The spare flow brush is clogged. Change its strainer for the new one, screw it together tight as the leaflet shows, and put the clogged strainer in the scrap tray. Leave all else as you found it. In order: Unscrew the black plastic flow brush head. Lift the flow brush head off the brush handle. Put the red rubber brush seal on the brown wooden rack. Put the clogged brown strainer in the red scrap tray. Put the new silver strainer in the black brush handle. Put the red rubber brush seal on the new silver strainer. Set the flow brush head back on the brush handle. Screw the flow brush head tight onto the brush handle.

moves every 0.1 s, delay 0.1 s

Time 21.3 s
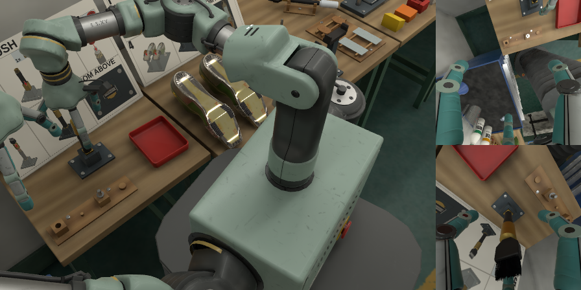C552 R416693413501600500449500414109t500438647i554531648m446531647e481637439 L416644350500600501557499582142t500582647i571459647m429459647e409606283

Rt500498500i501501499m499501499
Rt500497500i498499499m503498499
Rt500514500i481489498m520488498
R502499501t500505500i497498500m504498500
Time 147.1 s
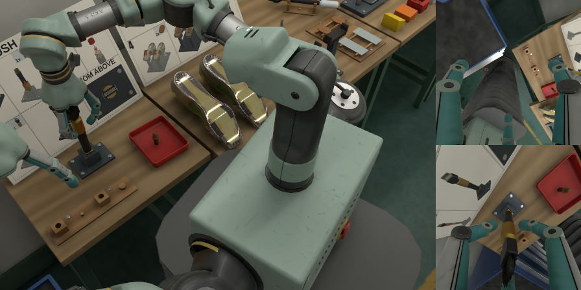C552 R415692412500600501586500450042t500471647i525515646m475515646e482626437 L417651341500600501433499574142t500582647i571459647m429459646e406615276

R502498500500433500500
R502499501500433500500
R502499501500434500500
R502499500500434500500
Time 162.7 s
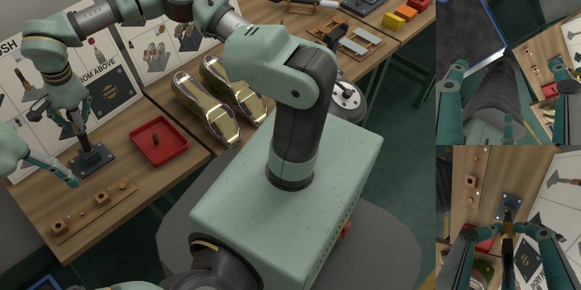C552 R416693413500600500455500589021t500481646i516508647m484510646e482622435 L417651341500600501433499574142t500582647i571459647m429459646e405615276

R502499500500567500500
R502499500500567501500
R502499500500567501500e498508501
R502499500500566501500
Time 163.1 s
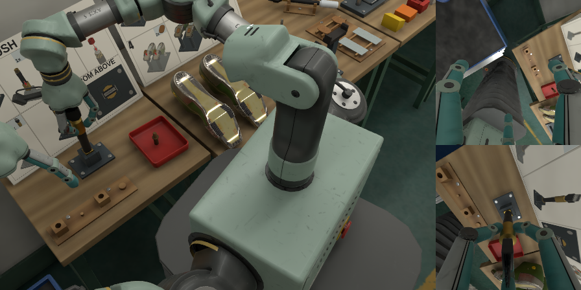C552 R416693412500600500527500596021t500481646i516508647m484510647e482623435 L417651341500600501433499574142t500582647i571459647m429459646e405615276

R502499500500566500500
R502499500500567500500
R501499500500567500500
R501499500500567501500
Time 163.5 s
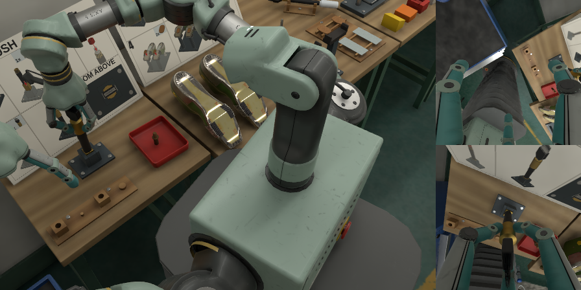C552 R416693412500600500585500552021t500481646i516508647m484509647e482624436 L417651341500600501433499574142t500582647i571459647m429459646e406615276

R501499500500566501500
R501499500500566501500
R501499500500567500500
R502499500500567500500
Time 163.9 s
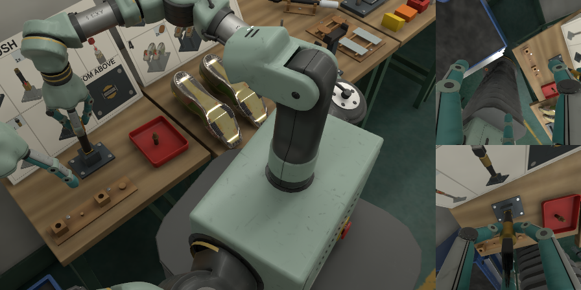C552 R416693412500600501598501481021t500481646i516509647m484510647e482625437 L417651341500600501433499574142t500582647i571459647m429459646e406615276

R502499500500567500500
R502500501500567500500
R502500501500567500500
R502500501500567500500
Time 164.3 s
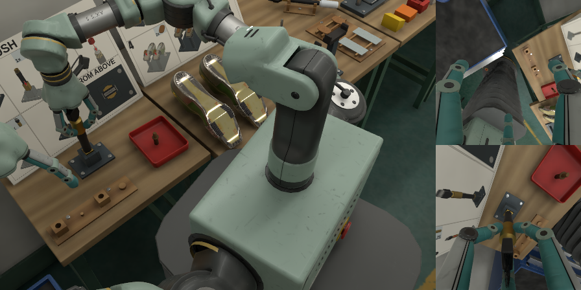C552 R415693412500600501559501419021t500481646i516509647m484510647e482627437 L417651341500600501433499574142t500582647i571459647m429459646e406615276

R502500500500566500500
R501500500500566501500
R502500501500566501500i491497496m506494496
R502500501500566500500
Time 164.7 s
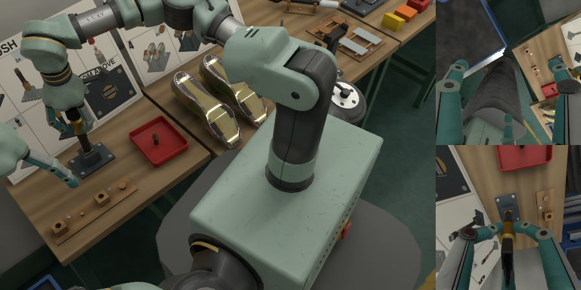C552 R415693413500600501488501401021t500481646i516508647m484509647e482628438 L417651341500600501433499574142t500582647i571459647m429459646e406615276

R502499501500564500500e497511500
R501499501500560500500
R501499500500553500500
R502499500500545500500
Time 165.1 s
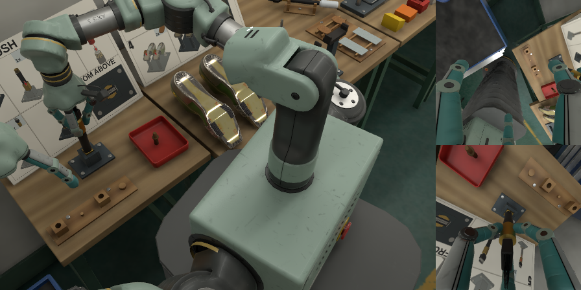C552 R416693413501600500421501439021t500481646i515509646m483509646e482631438 L417651341500600501433499574142t500582647i571459647m429459646e406616276

R502499500500535500500
R502499500500526501500i493495496
R502499500500516501500
hold
